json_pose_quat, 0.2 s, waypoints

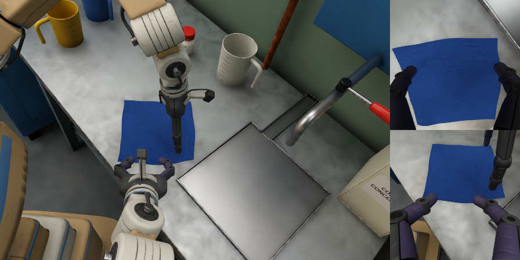R 346 203 868, -7 79 -61, 100 8 0, 53, tips 0 -35 146, 0 35 146. L 413 325 845, 14 0 -99, 4 -100 0, 118, tips 0 67 146, 0 -67 147. Camera 402 -98 1490, 7 54 -84, 99 5 12
{"right": {"position": [0.346, 0.203, 0.868], "rotation": [0.325, -0.609, -0.660, -0.296], "gripper": 0.053, "thumb": [0.000, -0.035, 0.146], "index": [0.000, 0.035, 0.146]}, "left": {"position": [0.413, 0.325, 0.845], "rotation": [0.000, 0.997, 0.021, 0.071], "gripper": 0.118, "thumb": [0.000, 0.067, 0.146], "index": [0.000, -0.067, 0.147]}}

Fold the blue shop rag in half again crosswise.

{"left": {"position": [0.410, 0.331, 0.849], "rotation": [0.014, 0.994, 0.092, 0.058], "gripper": 0.096, "thumb": [0.000, 0.054, 0.146], "index": [0.000, -0.056, 0.147]}}
